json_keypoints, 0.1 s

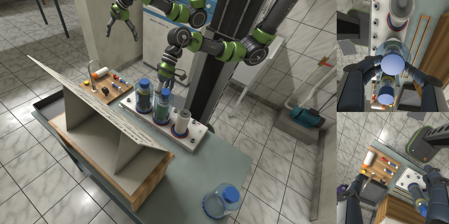R 319 -420 305, 0 0 -100, -61 79 0, 126, tips 0 -75 145, 12 74 146, -12 74 146. L 439 -27 237, -1 2 -100, 99 11 -1, 39, tips 0 29 145, 12 -29 147, -12 -26 146. Base. Camera 907 275 750, -57 -32 -76, -60 79 12
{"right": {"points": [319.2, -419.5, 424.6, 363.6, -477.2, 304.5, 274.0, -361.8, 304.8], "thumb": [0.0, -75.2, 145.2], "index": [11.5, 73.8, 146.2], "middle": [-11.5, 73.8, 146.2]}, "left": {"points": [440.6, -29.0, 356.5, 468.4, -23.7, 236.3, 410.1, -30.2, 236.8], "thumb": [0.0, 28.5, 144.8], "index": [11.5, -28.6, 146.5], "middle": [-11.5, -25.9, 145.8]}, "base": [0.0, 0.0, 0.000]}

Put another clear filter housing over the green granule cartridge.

{"right": {"points": [319.6, -419.8, 424.5, 363.9, -477.6, 304.3, 274.3, -362.2, 304.6], "index": [11.5, 73.7, 146.3], "middle": [-11.5, 73.7, 146.3]}, "left": {"points": [439.7, -29.1, 354.1, 460.2, -30.1, 233.9, 416.5, -25.5, 234.4], "thumb": [0.0, 7.2, 138.6], "index": [11.5, -9.2, 141.2], "middle": [-11.5, -10.7, 141.6]}, "base": [0.0, -0.1, 0.000]}
